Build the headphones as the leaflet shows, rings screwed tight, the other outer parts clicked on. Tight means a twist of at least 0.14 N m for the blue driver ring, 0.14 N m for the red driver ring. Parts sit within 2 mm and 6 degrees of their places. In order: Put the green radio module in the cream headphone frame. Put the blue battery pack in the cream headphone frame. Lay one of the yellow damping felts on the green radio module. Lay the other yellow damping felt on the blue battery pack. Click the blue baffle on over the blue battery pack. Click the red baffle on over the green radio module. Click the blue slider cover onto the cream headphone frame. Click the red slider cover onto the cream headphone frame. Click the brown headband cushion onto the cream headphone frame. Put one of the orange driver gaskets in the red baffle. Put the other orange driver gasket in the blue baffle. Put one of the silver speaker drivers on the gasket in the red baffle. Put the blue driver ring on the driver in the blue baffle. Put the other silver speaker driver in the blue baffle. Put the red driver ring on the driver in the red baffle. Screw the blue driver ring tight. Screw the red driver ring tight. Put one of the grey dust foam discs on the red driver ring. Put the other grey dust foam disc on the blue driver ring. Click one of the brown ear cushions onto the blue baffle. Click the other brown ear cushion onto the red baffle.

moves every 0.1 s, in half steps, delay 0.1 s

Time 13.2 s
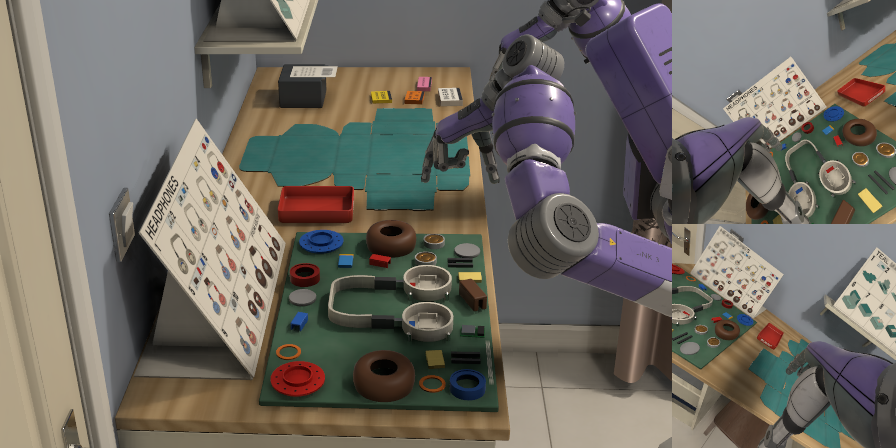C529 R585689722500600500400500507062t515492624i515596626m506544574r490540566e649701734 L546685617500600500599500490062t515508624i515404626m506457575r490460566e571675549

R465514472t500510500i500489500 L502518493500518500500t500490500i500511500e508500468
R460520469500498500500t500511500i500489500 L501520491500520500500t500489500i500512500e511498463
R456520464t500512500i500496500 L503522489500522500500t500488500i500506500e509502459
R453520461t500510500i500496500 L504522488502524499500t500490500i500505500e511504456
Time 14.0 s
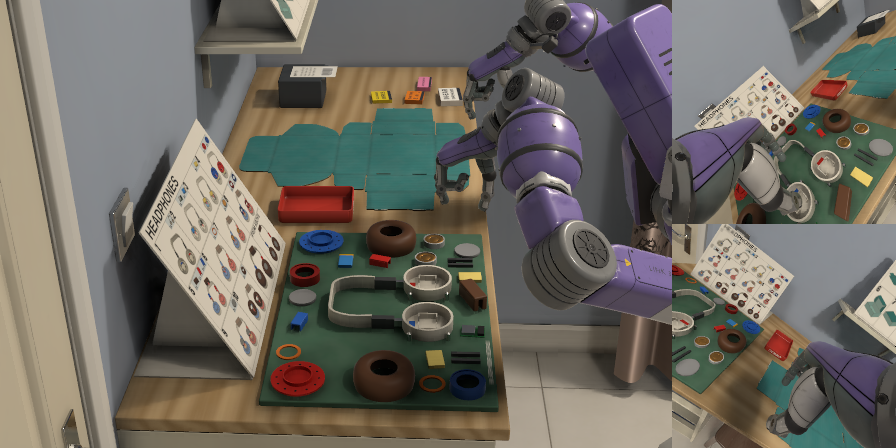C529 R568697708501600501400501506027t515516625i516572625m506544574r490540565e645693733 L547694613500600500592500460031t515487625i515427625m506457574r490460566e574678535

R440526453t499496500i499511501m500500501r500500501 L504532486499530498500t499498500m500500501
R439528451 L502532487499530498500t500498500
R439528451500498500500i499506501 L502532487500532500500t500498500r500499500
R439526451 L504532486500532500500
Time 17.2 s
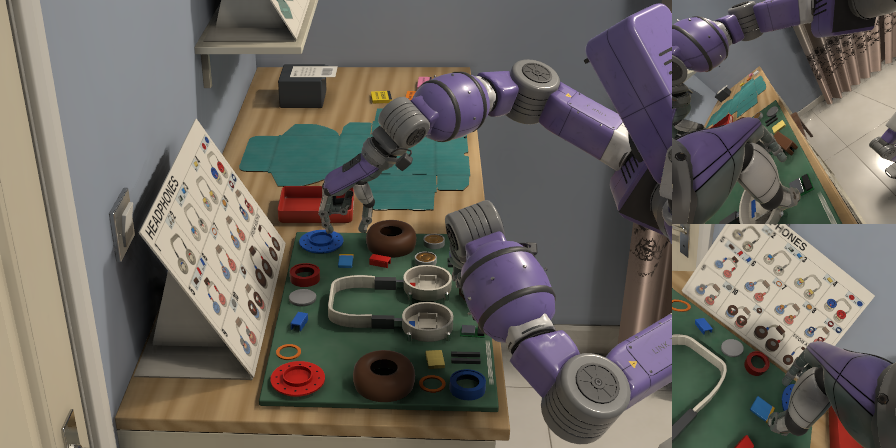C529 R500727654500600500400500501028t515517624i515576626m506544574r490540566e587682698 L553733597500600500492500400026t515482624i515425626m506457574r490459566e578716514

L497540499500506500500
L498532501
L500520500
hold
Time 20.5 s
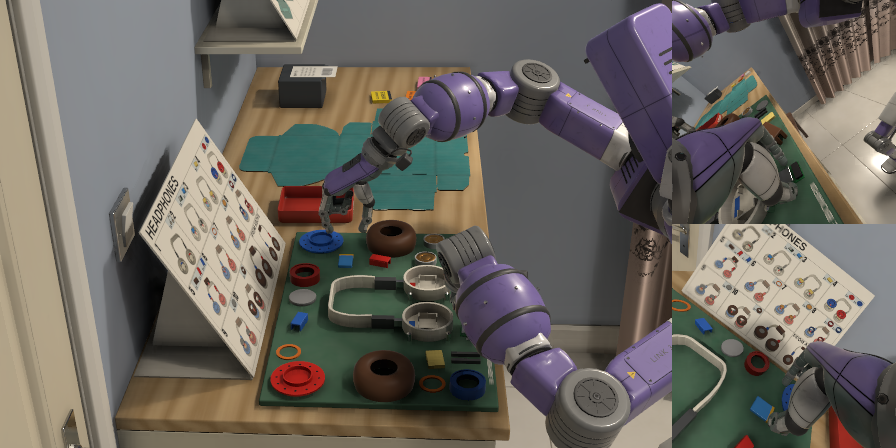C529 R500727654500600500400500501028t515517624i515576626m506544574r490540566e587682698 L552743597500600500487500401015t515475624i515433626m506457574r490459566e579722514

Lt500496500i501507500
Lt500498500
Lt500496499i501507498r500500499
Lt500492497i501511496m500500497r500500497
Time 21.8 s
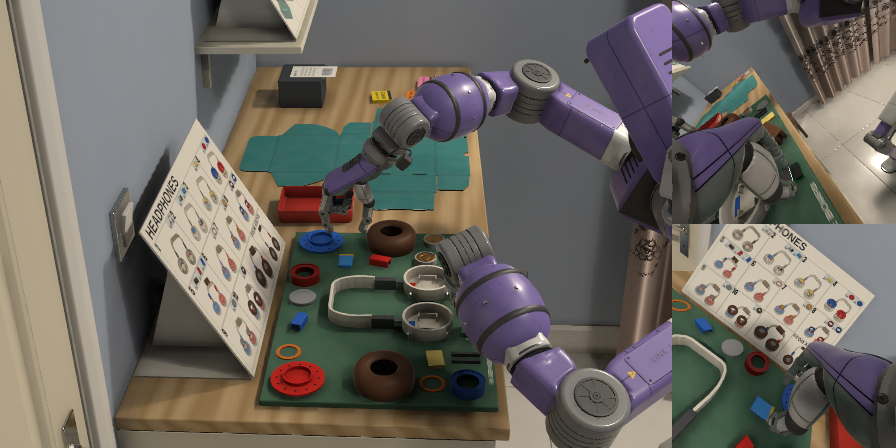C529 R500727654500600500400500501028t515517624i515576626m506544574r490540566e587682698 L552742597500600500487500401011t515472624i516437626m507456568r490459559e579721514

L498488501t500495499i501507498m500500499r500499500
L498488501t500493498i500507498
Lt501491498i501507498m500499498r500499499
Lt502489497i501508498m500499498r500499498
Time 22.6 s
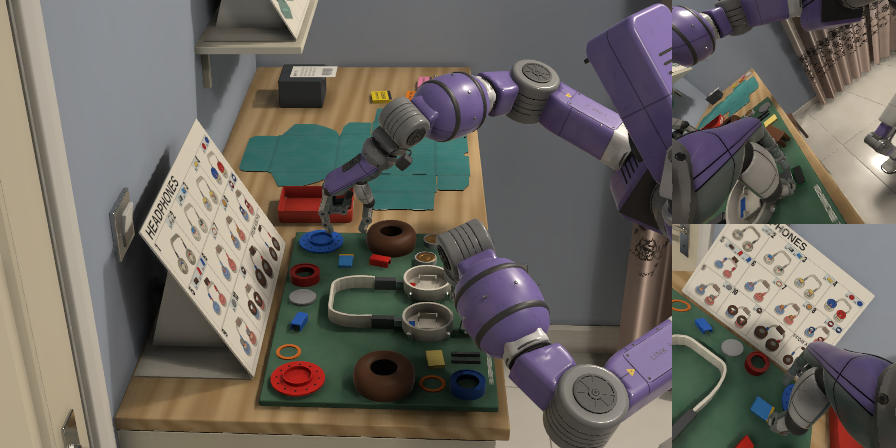C529 R500727654500600500400500501028t515517624i515576626m506544574r490540566e587682698 L551740597500600500487500401006t515470624i516442625m507455565r490458557e579720514

L502504499
hold
L500504500
hold
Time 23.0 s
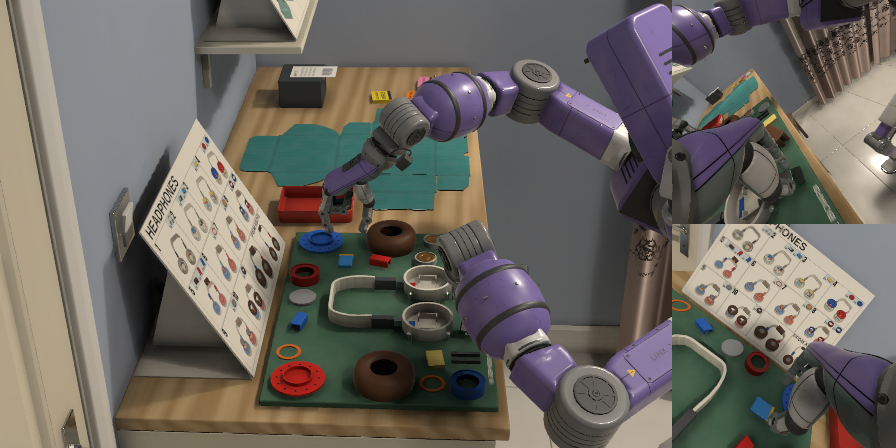C529 R500727654500600500400500501028t515517624i515576626m506544574r490540566e587682698 L552740597500600500487500401006t514470624i516443625m507455563r490457556e579721514

L500504500
L500504500
L500506500t504488497i501508498r500500499
hold
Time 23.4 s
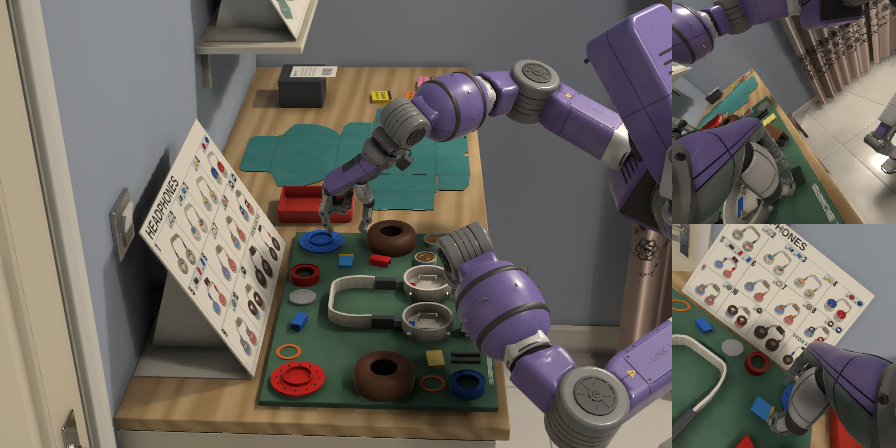C529 R500727654500600500400500501028t515517624i515576626m506544574r490540566e587682698 L552741597500600500487500401006t514470624i516443625m507455563r490457556e579721514

L500504500
L500500500
hold
hold
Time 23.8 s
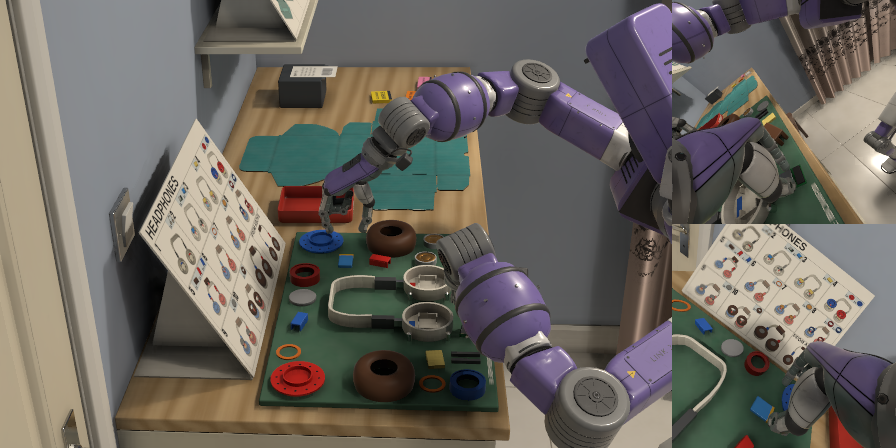C529 R500727654500600500400500501028t515517624i515576626m506544574r490540566e587682698 L552742597500600500487500401006t515469624i516442625m507455563r490457556e579721514

hold
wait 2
Lt502490497i501507497
Lt501496499i500503499
Lt500501500i500499500
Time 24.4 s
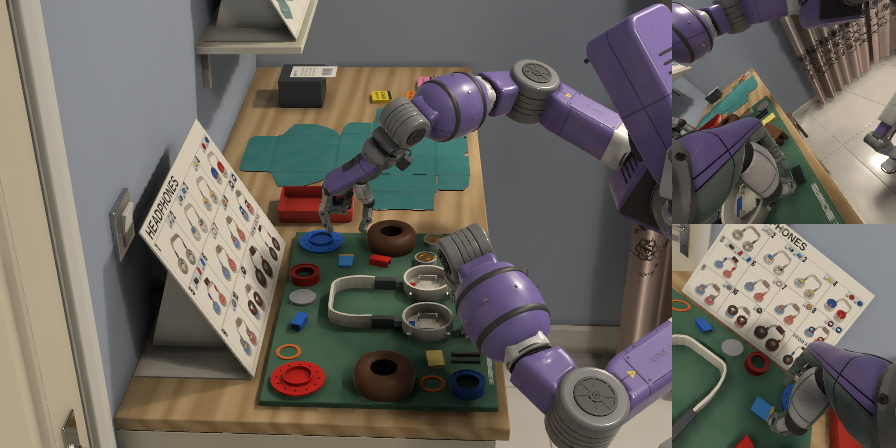C529 R500727654500600500400500501028t515517624i515576626m506544574r490540566e587682698 L552741597500600500487500401006t515470624i516442625m507455563r490457556e579721514

Lt500501500i500498500
Lt500502500i500498500
Lt500503500i499497500
Lt500506500i499494500m500500501r500500501
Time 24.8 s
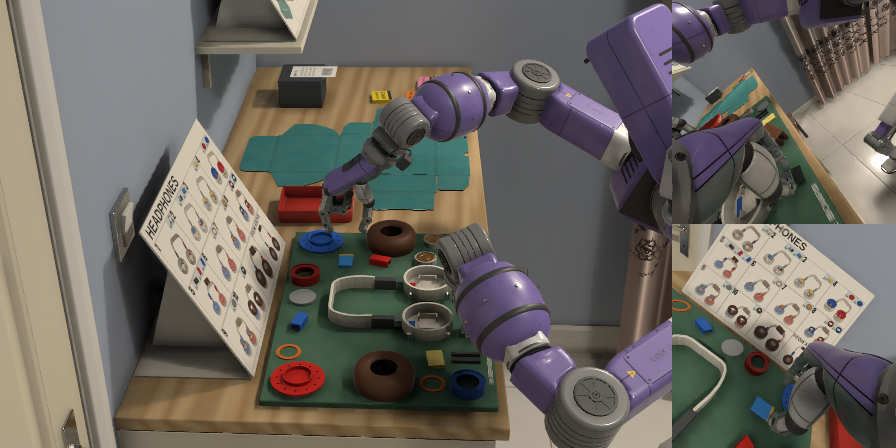C529 R500727654500600500400500501028t515517624i515576626m506544574r490540566e587682698 L552741597500600500487500401008t515471624i516440625m507455563r490457556e579721514

Lt500511500i499488500m500500502r500501505
Li500488500m500501507r500502507
Lt500505500m500501505r500503507
Lt500501500m500500506r500501505
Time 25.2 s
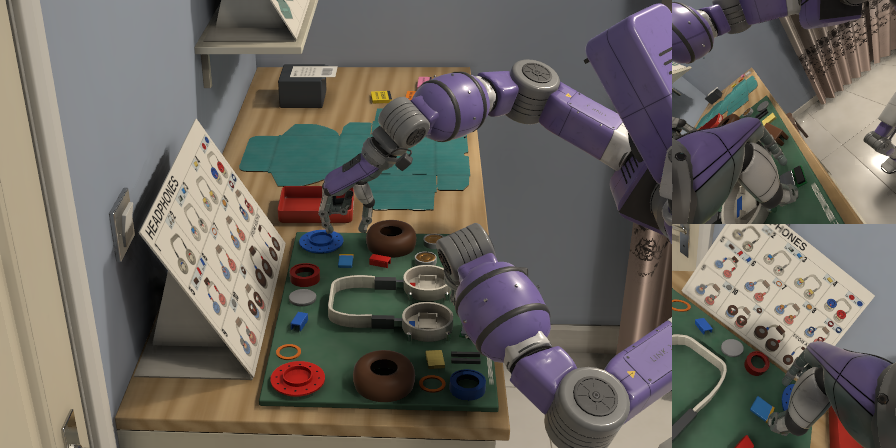C529 R500727654500600500400500501028t515517624i515576626m506544574r490540566e587682698 L552741597500600500487500401022t515480624i515430625m507456566r490458560e579721514

Lm499500505r500500504
hold
L500494500
L500486500m500500501
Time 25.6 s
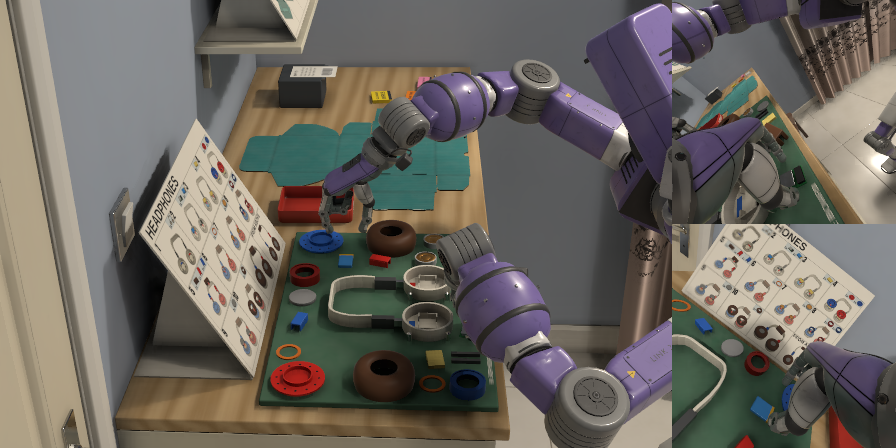C529 R500727654500600500400500501028t515517624i515576626m506544574r490540566e587682698 L552742597500600500487500401025t515481624i515426625m506457573r490460566e579721514

L500478500
L502474499
L500472500
L500470500
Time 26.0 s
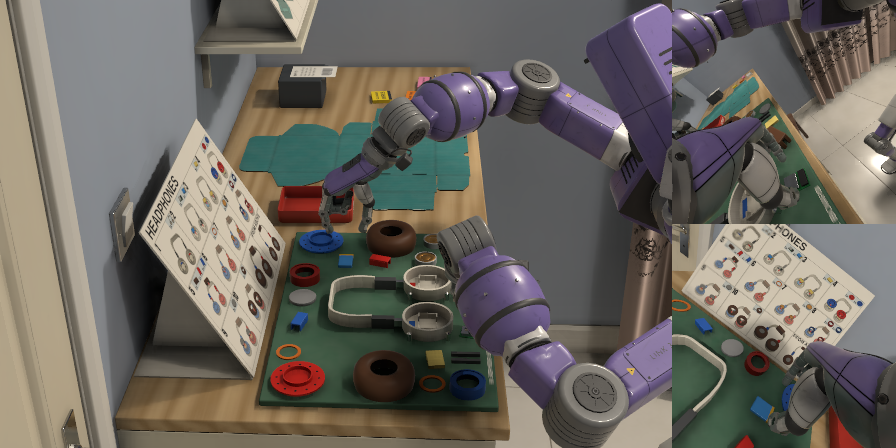C529 R500727654500600500400500501028t515517624i515576626m506544574r490540566e587682698 L552738596500600500487500401025t515481624i515426625m506457574r490459566e578719515

L500476500
L500484500
hold
L500496500
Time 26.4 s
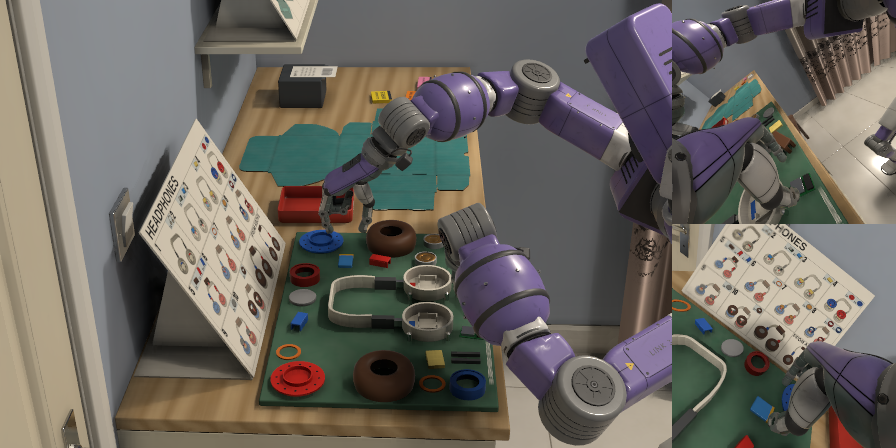C529 R500727654500600500400500501028t515517624i515576626m506544574r490540566e587682698 L552733596500600500487500401025t515481624i515426625m506457574r490459566e577717515

hold
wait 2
Lt500502501i499496501
Lt500511502i499486502
Lt500522500i499476500
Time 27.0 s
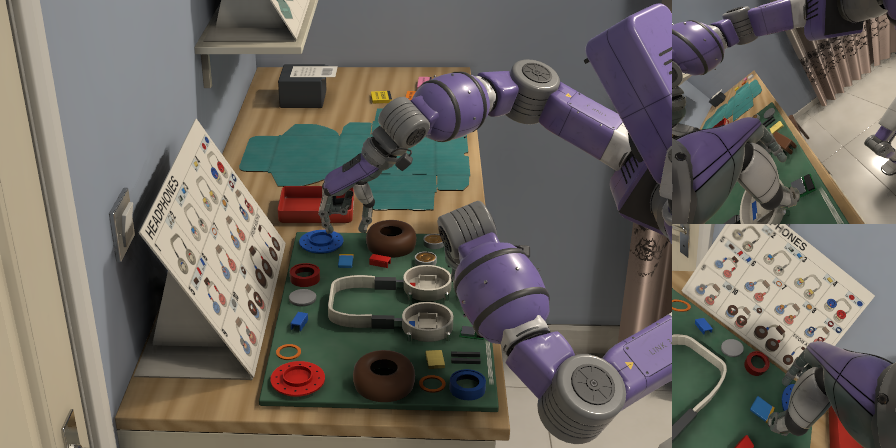C529 R500727654500600500400500501028t515517624i515576626m506544574r490540566e587682698 L552732596500600500487500401026t515481624i515425625m506457574r490459566e577717516

Lt500527498i500476498
Lt501521497i501482497
hold
Lt500504499
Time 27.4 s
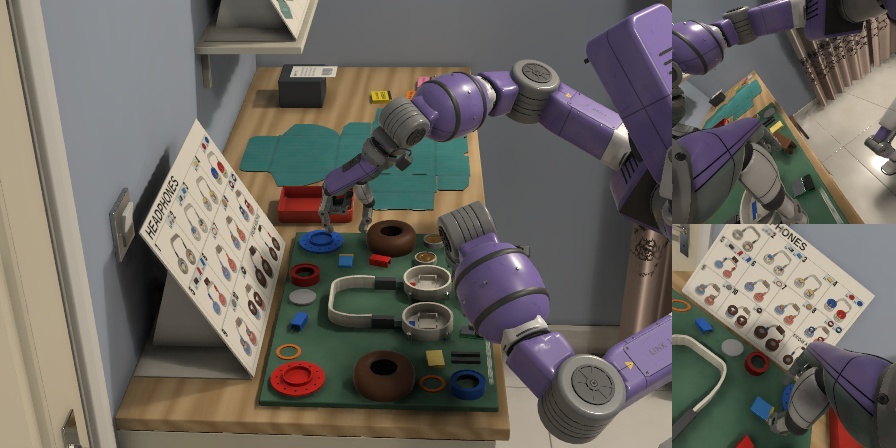C529 R500727654500600500400500501028t515517624i515576626m506544574r490540566e587682698 L552732596500600500487500401066t515508624i515397625m506457574r490459566e577717516

hold
hold
L500504500500502500500t500498501i500502501
L500508500t500493501i500508501
L500512500500504500500t500489501i500512501
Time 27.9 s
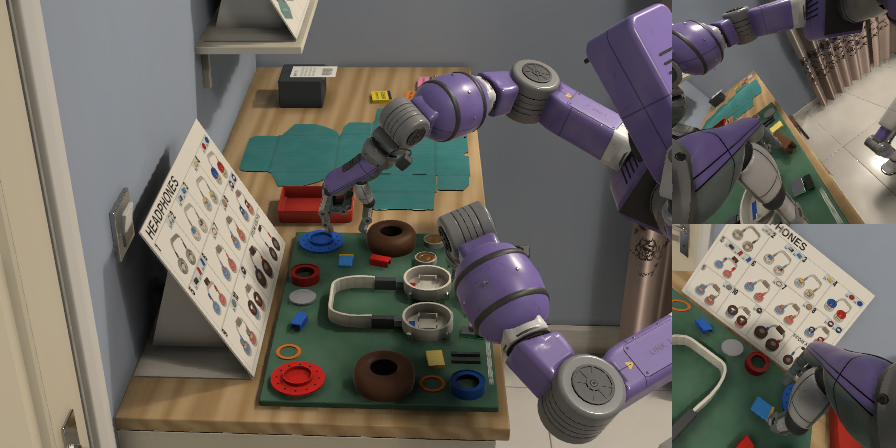C529 R500727654500600500400500501028t515517624i515576626m506544574r490540566e587682698 L552732596500600500487500401071t515512623i515396624m506457574r490459566e577717516

L500512500500506500500t500488501i500512498
L501514497500506500500t500489498i500511492
L501516497500506500500t500489491i500512484
L499516498500506500500t501487484i501511485
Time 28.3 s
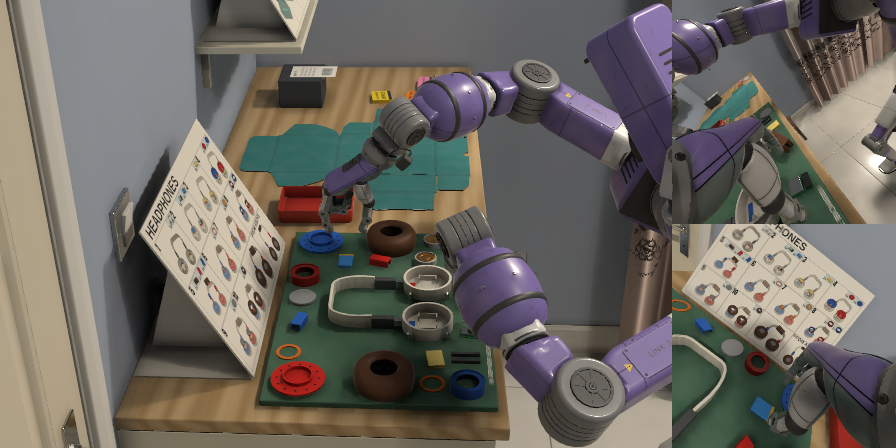C529 R500727654500600500400500501028t515517624i515576626m506544574r490540566e587682698 L552735596500600500483500401049t515498624i515412623m506457574r490459566e577719516

L499514498500506500500t501490485i501510490
L499514498500506500500t501490490i501503497
L499514496500506500500t500496496i500503499
L499512498t500497498i500502499
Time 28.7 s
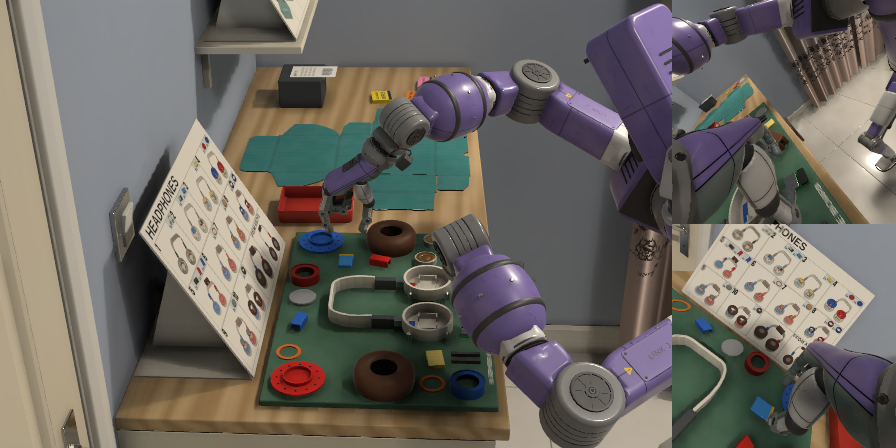C529 R500727654500600500400500501028t515517624i515576626m506544574r490540566e587682698 L552738596500600500479500402028t516484608i516425608m506457574r490459566e578720516

L499508498500502500500i500501499
L500504500500502500500t500497499i500503499m500500499r500500499
Lt500499500i500500501m500500501r500501500
Lt500498500i500503500m500500499r500500499
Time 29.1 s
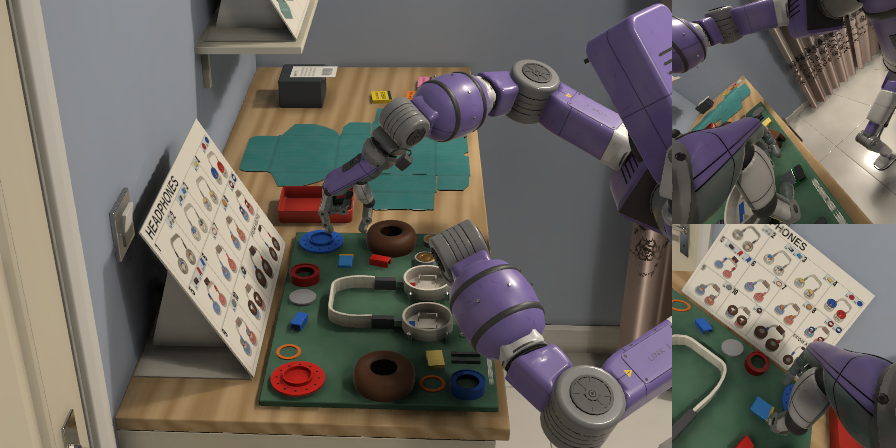C529 R500727654500600500400500501028t515517624i515576626m506544574r490540566e587682698 L552740595500600501477500403024t516481606i517427607m506457574r490459566e578721516

Li500500501m500500501r500500501
Li500502500r500499500
Li500499500r500500501
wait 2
L500506500
L499514498
L501522497
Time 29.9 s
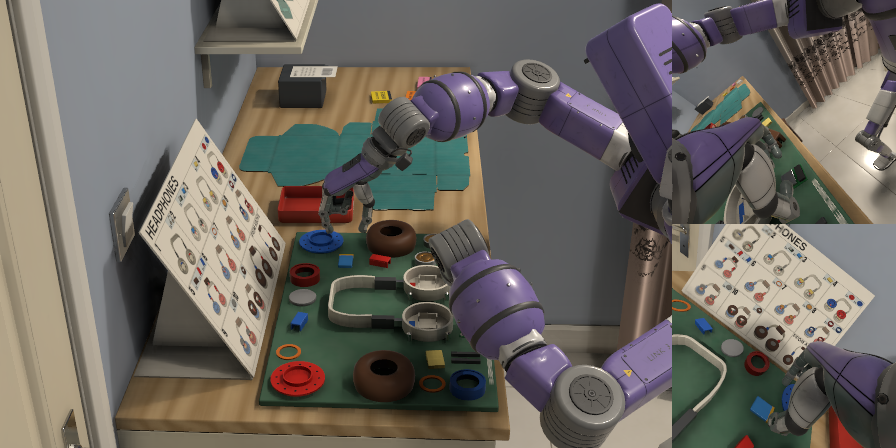C529 R500727654500600500400500501028t515517624i515576626m506544574r490540566e587682698 L552740596500600501477500403022t516479606i517428608m506457574r490460566e578722516

L501524497
L501522497
L501518497
L502510499
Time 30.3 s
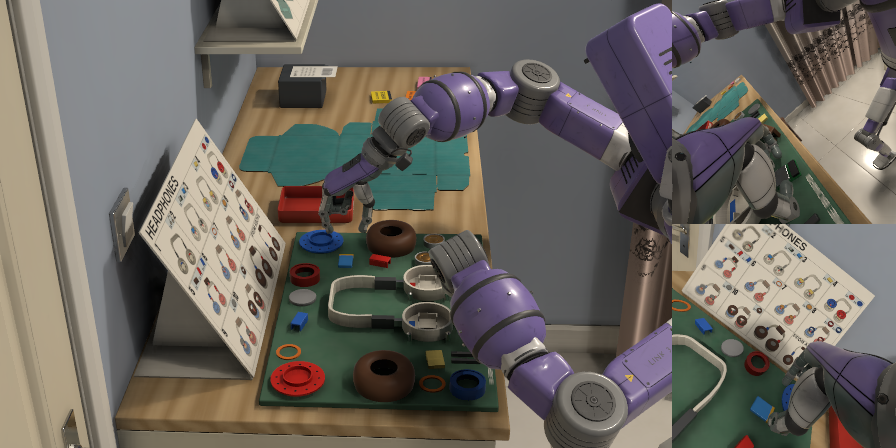C529 R500727654500600500400500501028t515517624i515576626m506544574r490540566e587682698 L552745595500600500477500403022t516479606i517428608m506457574r490460566e579724515

hold
hold
hold
L500502500
hold
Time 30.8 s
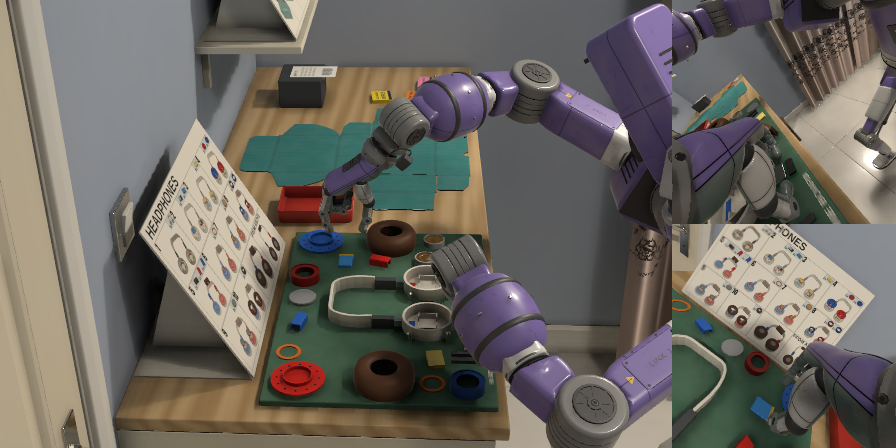C529 R500727654500600500400500501028t515517624i515576626m506544574r490540566e587682698 L552746595500600500477500403022t516479606i517428608m506457574r490460566e579725514

L500502500
L500502500
L500504500
hold
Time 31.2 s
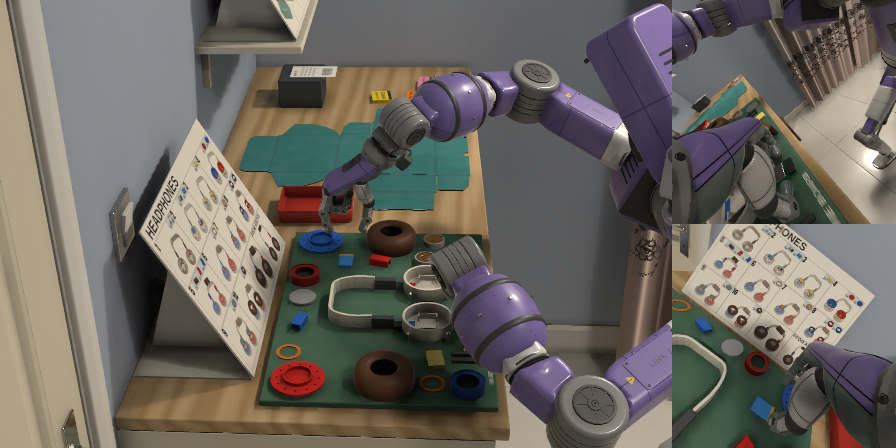C529 R500727654500600500400500501028t515517624i515576626m506544574r490540566e587682698 L552747595500600500477500403022t516479606i517428608m506457574r490460566e580725514

L500502500
L500502500
L500504500
hold
